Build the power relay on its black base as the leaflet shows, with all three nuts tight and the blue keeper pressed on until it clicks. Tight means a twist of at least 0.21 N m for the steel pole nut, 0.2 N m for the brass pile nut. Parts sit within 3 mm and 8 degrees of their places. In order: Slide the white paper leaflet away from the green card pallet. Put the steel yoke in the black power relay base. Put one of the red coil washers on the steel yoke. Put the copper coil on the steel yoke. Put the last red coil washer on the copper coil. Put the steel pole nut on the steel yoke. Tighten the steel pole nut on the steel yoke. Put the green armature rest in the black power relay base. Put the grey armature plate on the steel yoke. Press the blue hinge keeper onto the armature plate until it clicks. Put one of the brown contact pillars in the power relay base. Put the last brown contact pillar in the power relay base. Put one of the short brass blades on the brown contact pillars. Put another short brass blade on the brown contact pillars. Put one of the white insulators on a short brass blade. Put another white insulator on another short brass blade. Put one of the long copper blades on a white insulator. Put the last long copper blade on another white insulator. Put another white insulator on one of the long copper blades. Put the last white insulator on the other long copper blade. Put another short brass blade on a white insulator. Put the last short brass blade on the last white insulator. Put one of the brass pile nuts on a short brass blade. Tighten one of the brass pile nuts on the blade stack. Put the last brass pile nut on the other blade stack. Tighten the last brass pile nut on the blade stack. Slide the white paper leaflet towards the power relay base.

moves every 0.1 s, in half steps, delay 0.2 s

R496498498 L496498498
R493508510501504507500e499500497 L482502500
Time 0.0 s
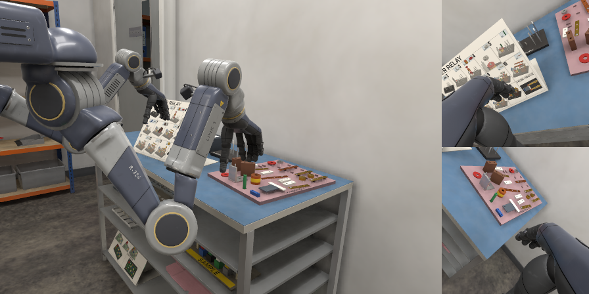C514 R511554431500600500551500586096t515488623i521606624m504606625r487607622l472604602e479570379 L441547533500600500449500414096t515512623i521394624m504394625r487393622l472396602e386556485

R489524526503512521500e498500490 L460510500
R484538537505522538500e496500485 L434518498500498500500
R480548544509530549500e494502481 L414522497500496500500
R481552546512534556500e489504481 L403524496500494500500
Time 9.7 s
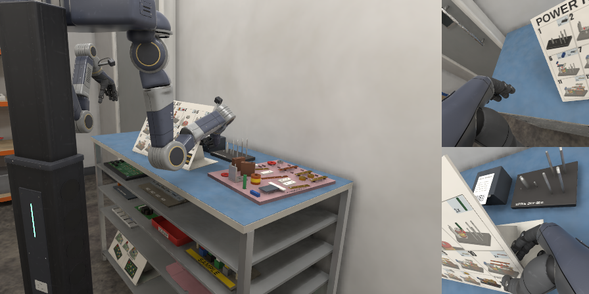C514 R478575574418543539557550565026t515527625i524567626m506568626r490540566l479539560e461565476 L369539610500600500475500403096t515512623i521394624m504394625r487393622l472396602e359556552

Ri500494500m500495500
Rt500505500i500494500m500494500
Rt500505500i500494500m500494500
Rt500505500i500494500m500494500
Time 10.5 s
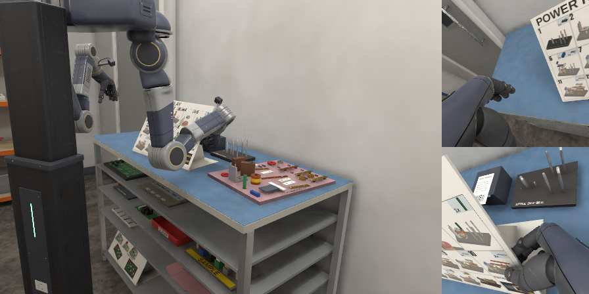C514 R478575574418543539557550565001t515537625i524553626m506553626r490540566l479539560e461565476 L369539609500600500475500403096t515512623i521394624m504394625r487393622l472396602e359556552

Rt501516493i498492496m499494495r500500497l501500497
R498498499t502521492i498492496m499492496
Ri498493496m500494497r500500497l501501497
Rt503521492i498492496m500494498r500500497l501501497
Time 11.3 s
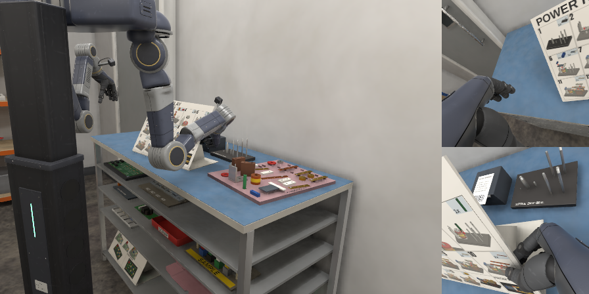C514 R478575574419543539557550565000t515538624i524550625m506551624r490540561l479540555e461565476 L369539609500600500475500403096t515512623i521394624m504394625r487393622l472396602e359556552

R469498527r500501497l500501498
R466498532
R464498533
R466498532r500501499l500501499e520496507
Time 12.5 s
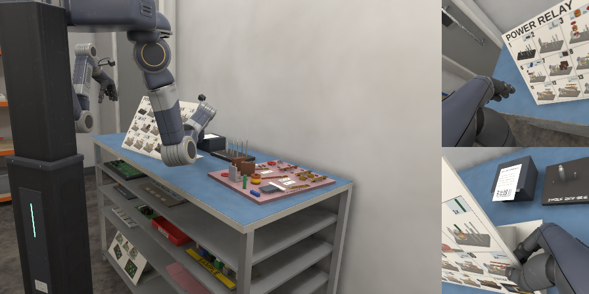C514 R459574594418543538557550565000t515538624i524550625m506551624r489542556l478542551e470563483 L369539610500600500475500403096t515512623i521394624m504394625r487393622l472396602e359556552

hold
hold
R491498506
R479498517
R468498529
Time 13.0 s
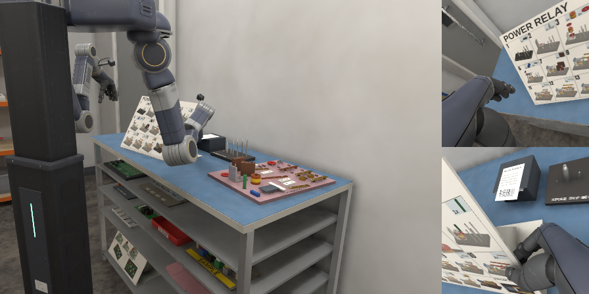C514 R458574595418543539557550565000t515538624i524550625m506551624r489542556l478542551e470563483 L369539609500600500475500403096t515512623i521394624m504394625r487393622l472396602e359556552

R459500537
R454500540
R451500541
R451498541
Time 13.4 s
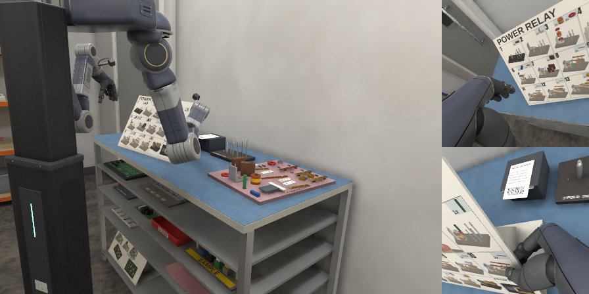C514 R451575602418543538557550565000t515538624i524550625m506551624r489542556l478542551e473561489 L369539610500600500475500403096t515512623i521394624m504394625r487393622l472396602e359556552

R451500541e514484544
R450500542e512482547
R449498544e507480550
R451498541
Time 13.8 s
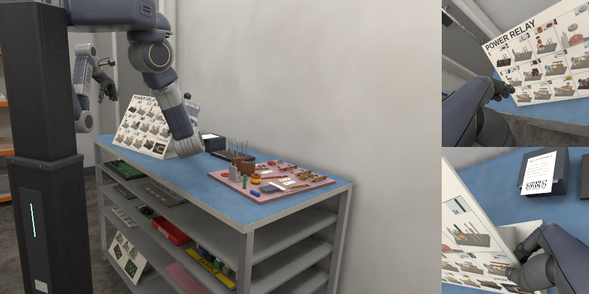C514 R439575613418543538557550565000t515538624i524550625m506551624r489542556l478542551e476558499 L369539609500600500475500403096t515512623i521394624m504394625r487393622l472396602e359556552

R456498534
R467498527
R474498521
R484498511
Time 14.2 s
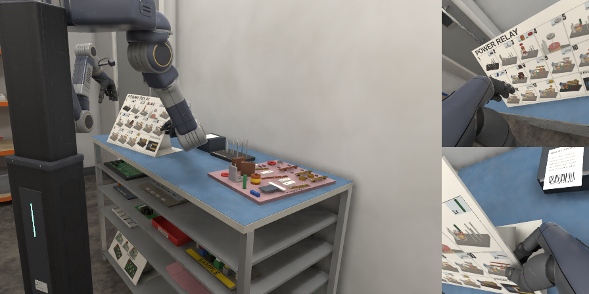C514 R431575620418543538557550565000t515538624i524550625m506551624r489542556l478542551e476554509 L369539610500600500475500403096t515512623i521394624m504394625r487393622l472396602e359556551

R493498502
hold
hold
Rt502515495i499497499m500496498r500501500
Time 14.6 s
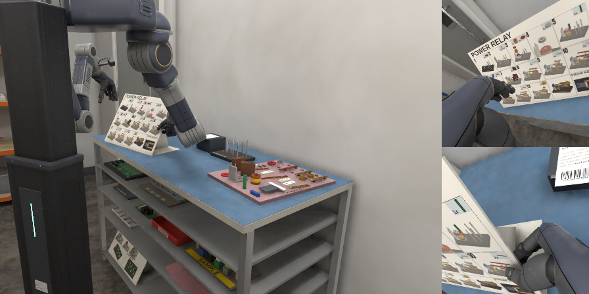C514 R428575623418543539557550565000t515538624i524550625m506551624r489542556l478542551e475553511 L369539610500600500475500403096t515512623i521394624m504394625r487393622l472396602e359556551

Rt500504499i500499500m500499500r500501500
Rt500499500i500501500m500501500r500499500
Rt500498500i500502501m500502500r500499500
Rt500497500i500505501m500503500
Rt500496500i500507501m500505500
Rt501487500i500515499m500513501r500498503l500499504
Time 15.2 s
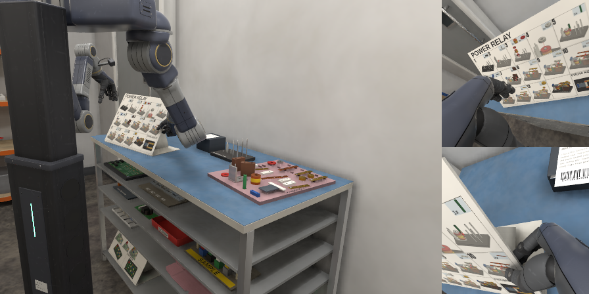C514 R428575623418543539557550565002t515535625i523551626m506553624r490542556l478542551e475553510 L369539610500600500475500403096t515512623i521394624m504394625r487393622l472396602e359556552

Ri500520500m500515501r500499506l500499503
Rt500492500i500516499l501498506
Ri501509499m500507500r500500503l501499504
Rr500500502l500500503
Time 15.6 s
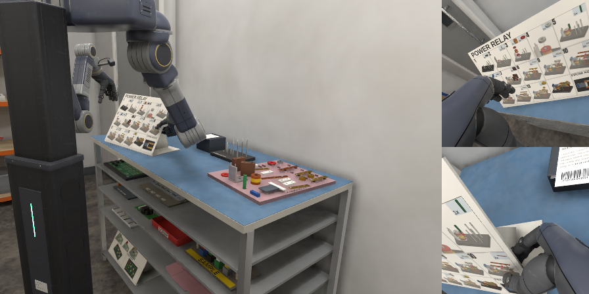C514 R428575623418543539557550565027t515524625i523566626m506566625r490540560l478541554e475553510 L369539610500600500475500403096t515512623i521394624m504394625r487393622l472396602e359556551

Rr500500502l500500502
hold
Rr500500502
R504496495r500500502l501500501
R517490491
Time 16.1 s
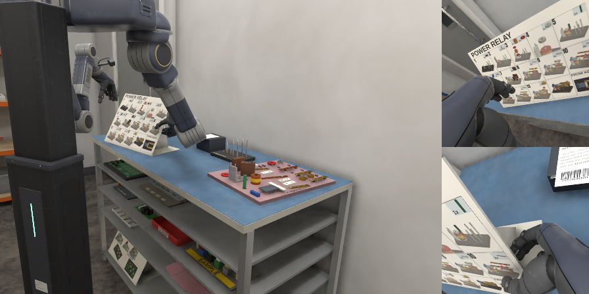C514 R428575623418543539557550565033t515523625i524571625m506571625r490540564l478539559e475553510 L369539610500600500475500403096t515512623i521394624m504394625r487393622l472396602e359556552

R529484485
R539480479
R545476474e519502479
R546474472e520502477
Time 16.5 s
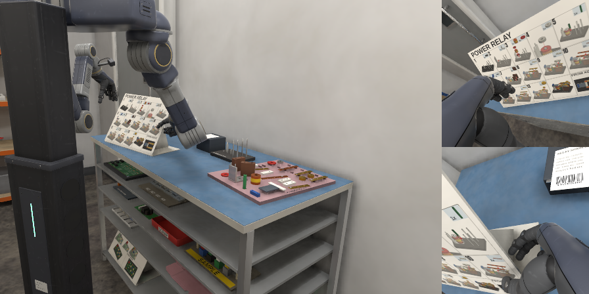C514 R432572621419543539557550565033t515523625i524571625m506571625r490540566l479540559e477554507 L369539610500600500475500403096t515512623i521394624m504394625r487393622l472396602e359556552

R543476473e514502478
R539478475e510502480
R534480476e508502483
R519488485e506502492
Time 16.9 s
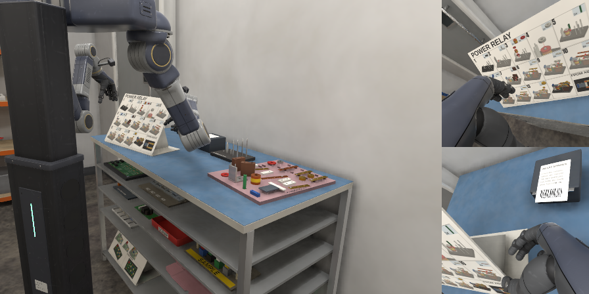C514 R444567614419543539557550565033t515523625i524571625m506571625r490540566l479540559e480555502 L369539610500600500475500403096t515512623i521394624m504394625r487393622l472396602e359556552

Re503500500
hold
hold
R513498480501490496500t500505500i500495500m500495500
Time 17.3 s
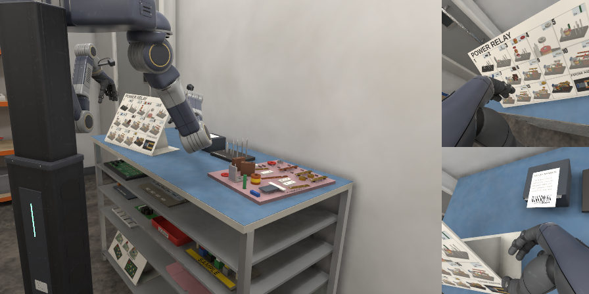C514 R446565613419543539557550565033t515523625i524571625m506571625r490540566l479540559e480555501 L369539609500600500475500403096t515512623i521394624m504394625r487393622l472396602e359556552

R527500458500480493500
R543502437499470489500
R553502424497460485500t501506499i499498500
R561500413499448482500t500501499i499500500e539484475
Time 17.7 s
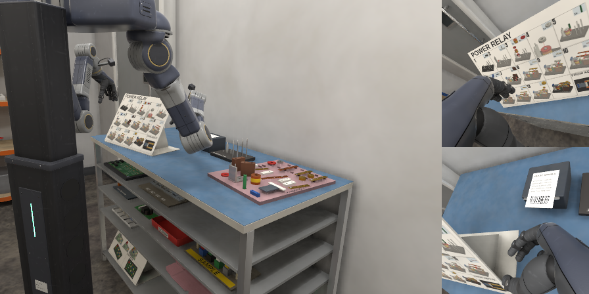C514 R450566606417546530552548570025t515527625i524567625m506566625r490540566l479540559e482556496 L369539610500600500475500403096t515512623i521394624m504394625r487393622l472396602e359556552

R563502407501440478500i500499500e548478476
R564502406503436477500t500498500e547474481
R563500407504434475500e544472486
R561500411509432474500e543470487
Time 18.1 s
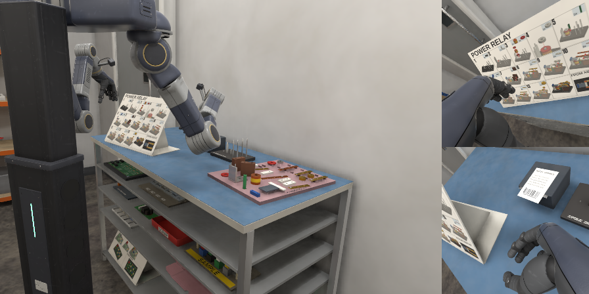C514 R464567586419559497528542586022t515529624i523566625m506566625r490540566l479540559e491552490 L369539609500600500475500403096t515512623i521394624m504394625r487393622l472396602e359556552

R557500413513430477500
R557500413514430478500
R556500410516430479500
R555500408517430481500e533472467
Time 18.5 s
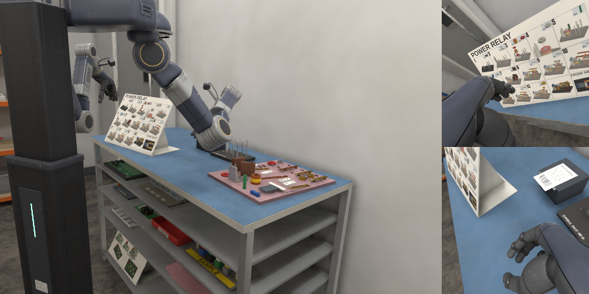C514 R478568565442574466488533594022t515528624i524565625m506566625r490540566l479540559e498547486 L369539609500600500475500403096t515512623i521394624m504394625r487393622l472396602e359556552

R553500407519430485500e546456450
R554500406521430489500e554438436
R556500407523430490500e553426427
R557498405525432494500e547418425
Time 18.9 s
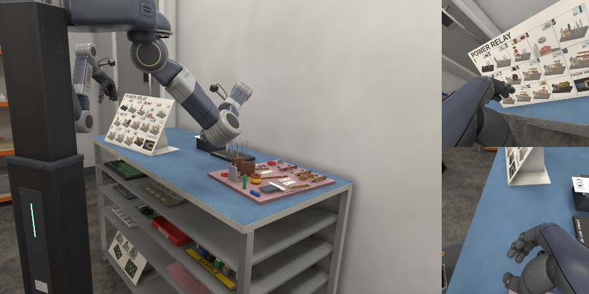C514 R491568545474586456444524580022t515528624i524565625m506566625r490540566l479540559e507538474 L369539610500600500475500403096t515512623i521394624m504394625r487393622l472396602e359556552

R557498405525432497500e533422427
R561500403526432499500e523420430
R564502400523432503500e515420434
R565502399524434505500e509416439
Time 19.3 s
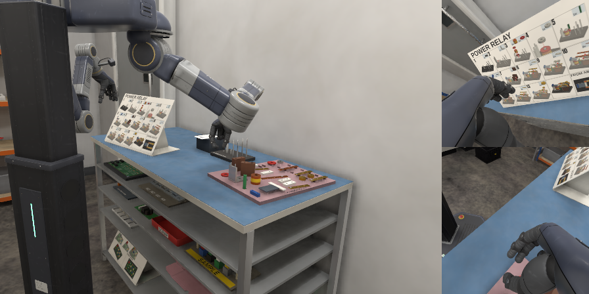C514 R505569524499594467412515545022t515528624i524565625m506566625r490540566l479540559e514521457 L370539609500600500475500403096t515512623i521394624m504394625r487393622l472396602e359556552

R566502397524434508500e506408449
R566504394520436510500e503402460
R563504397517442511500e499414472
R556502410514452511500e500434487
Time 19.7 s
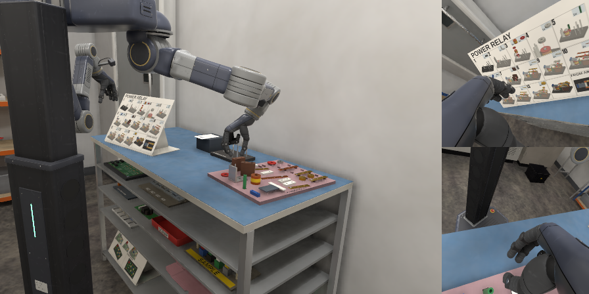C514 R520570502506599487400506498022t515528624i524565625m506566625r490540566l479540559e515501444 L370539609500600500475500403096t515512623i521394624m504394625r487393622l472396602e359556552

R547502422511460509500e500454493
R537502442508470506500e500478497
R525500461504482505500e498492499
R510498480500492503500
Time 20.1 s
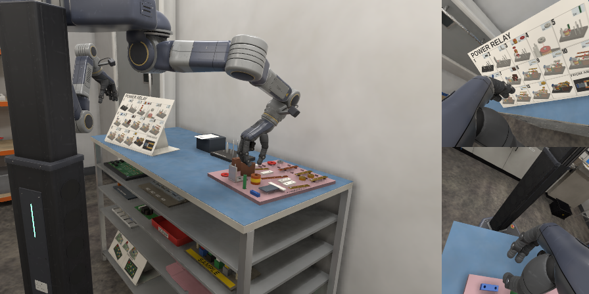C514 R532571482501600499407501463022t515528624i524565625m506566625r490540566l479540559e514491441 L370539609500600500475500403096t515512623i521394624m504394625r487393622l472396602e359556552

R502498494500496500500
hold
hold
hold
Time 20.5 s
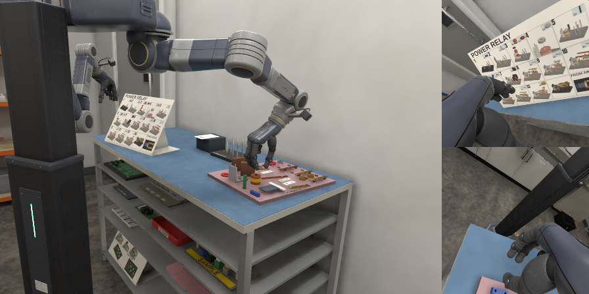C514 R534571480500600500409500459022t515528624i524565625m506566625r490540566l479540559e514490441 L370539609500600500475500403096t515512623i521394624m504394625r487393622l472396602e359556552

hold
R496498499
R494498501
hold
hold
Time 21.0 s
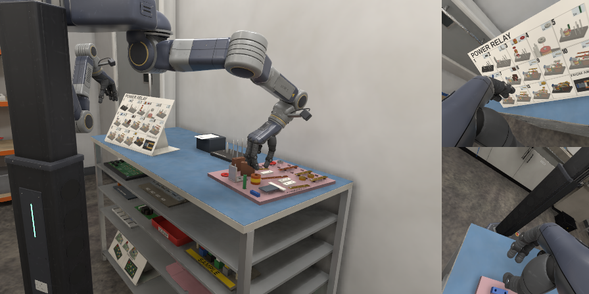C514 R534571480500600500409500459022t515528624i524565625m506566625r490540566l479540559e514490441 L370539609500600500475500403096t515512623i521394624m504394625r487393622l472396602e359556552

hold
B503504504
B510513514
B519526527
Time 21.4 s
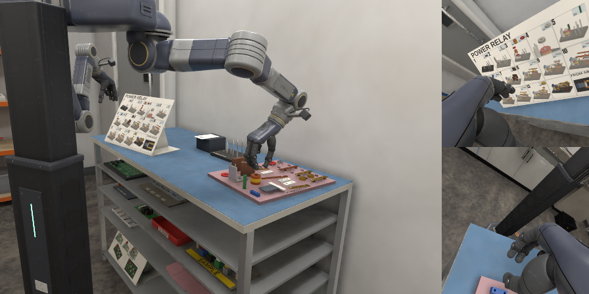C514 R534571481500600500409500458022t515528624i524565625m506566625r490540566l479540559e514490442 L369539609500600500475500403096t515512623i521394624m504394625r487393622l472396602e359556552

B525536537
B528541542
B527540540
B522533533
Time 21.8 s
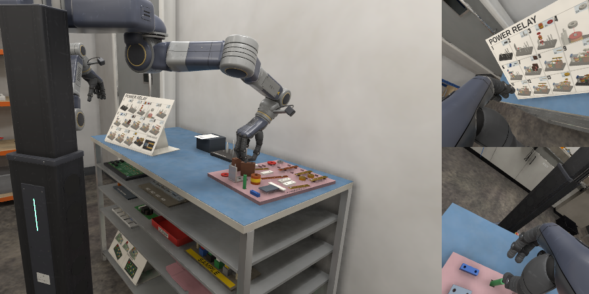C514 R519571516500600500415500448022t515528624i524565625m506566625r490540566l479540559e507490469 L340540623500600499488499401096t515512623i521394624m504394625r487393622l472396602e341556562

B514520521
hold
hold
hold
